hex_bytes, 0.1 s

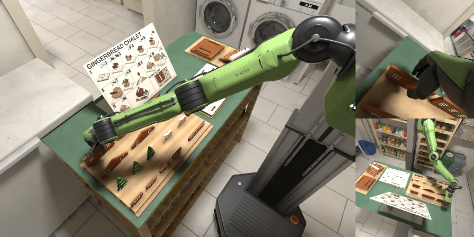R -320 762 457, 0 100 0, -79 0 61, 39, tips 15 20 124, 21 74 125, 4 74 126, -12 75 122. Base. Camera 836, -1 78 62, 100 1 0

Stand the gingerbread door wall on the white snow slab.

80080080080080080096C800800800800800800800800800800800800800800800
